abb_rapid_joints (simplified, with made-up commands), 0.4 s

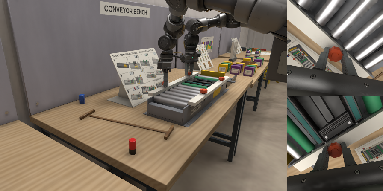R joints 98 17 -111 68 -75 14 156, 626 -205 936, 0 0 -100, 24 97 0, 30. L joints 109 0 -135 78 -49 27 -152, 595 93 936, 0 0 -100, -61 79 0, 30. Torso joints 748. Base. Camera 6 923 1214, 63 -70 -33, -74 -67 1
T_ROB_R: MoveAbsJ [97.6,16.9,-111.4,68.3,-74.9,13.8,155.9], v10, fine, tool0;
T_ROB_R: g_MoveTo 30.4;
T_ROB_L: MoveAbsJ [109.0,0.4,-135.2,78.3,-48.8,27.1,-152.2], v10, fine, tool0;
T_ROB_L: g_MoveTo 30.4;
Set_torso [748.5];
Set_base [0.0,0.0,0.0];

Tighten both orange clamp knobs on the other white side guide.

T_ROB_R: MoveAbsJ [97.6,16.8,-111.4,68.2,-74.9,13.8,155.8], v10, fine, tool0;
T_ROB_R: g_MoveTo 41.4;
T_ROB_L: g_MoveTo 41.4;
